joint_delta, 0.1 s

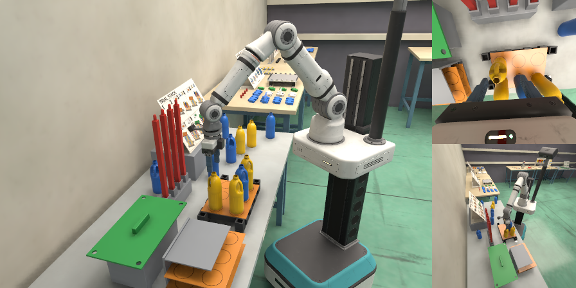R joints 9 35 101 0 44 -138, 600 -85 240, 1 0 -100, -78 -63 0, 71. Torso joints 549. Base. Camera 1151 886 868, -45 -78 -43, -85 52 -5

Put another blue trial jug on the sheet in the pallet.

R547474527502503484509 B500500500
